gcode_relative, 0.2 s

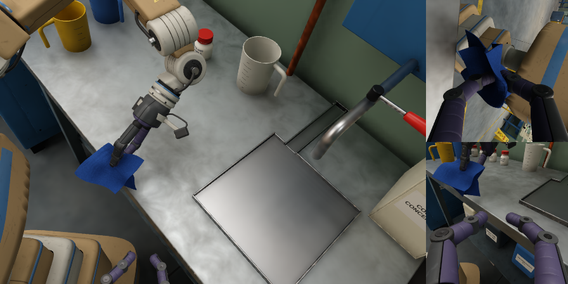R 340 27 885, 4 97 -24, 100 -4 0, 24, tips 0 -21 146, 0 20 147. L 259 217 893, -49 -67 -55, -17 -55 82, 0, tips 0 9 145, 0 -8 144. Camera 402 -98 1490, 7 54 -84, 99 5 12

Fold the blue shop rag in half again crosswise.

T2 G91 G1 X-8.1 Y-22.8 Z-11.6 A-0.2 B0.4 C-4.3 S0.0
